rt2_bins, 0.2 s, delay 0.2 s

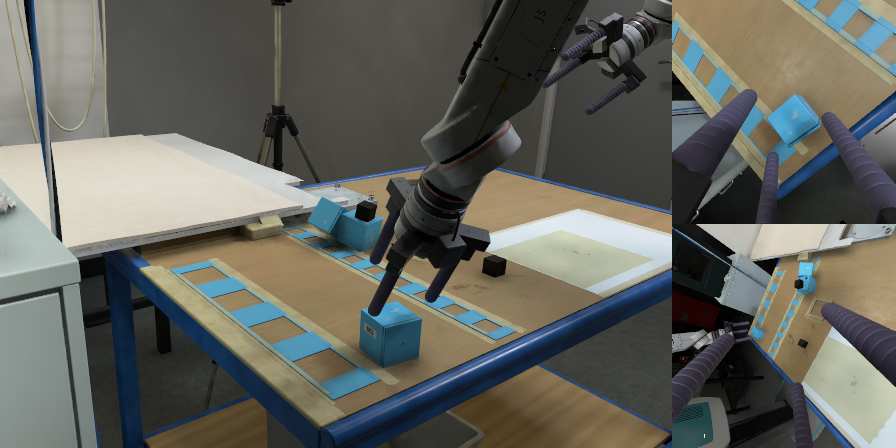R 645 -320 330, 26 81 -53, 92 -37 -11, 116. L 510 232 100, 47 -6 -88, -55 -80 -24, 88. Camera -26 756 435, 74 -59 -32, -61 -79 3

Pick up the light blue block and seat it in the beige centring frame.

0 128 128 128 128 128 128 0 134 127 116 128 128 128 62
